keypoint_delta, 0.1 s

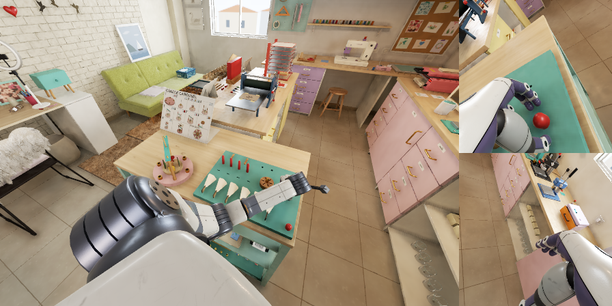R 446 296 104, 0 100 0, 93 0 38, 96, tips 15 -12 123, 21 106 124, 4 106 125, -13 107 122, -28 104 102. L 288 678 467, 1 100 -1, -24 -1 -97, 48, tips 15 -15 124, 24 -78 125, 6 -78 125, -10 -40 66, -22 -39 60. Head 51 42. Camera 719, 0 67 74, 100 0 0

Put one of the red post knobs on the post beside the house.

R500500500 L500500500504500516496500484t500488500i500511500m500511500r500500500l500500499
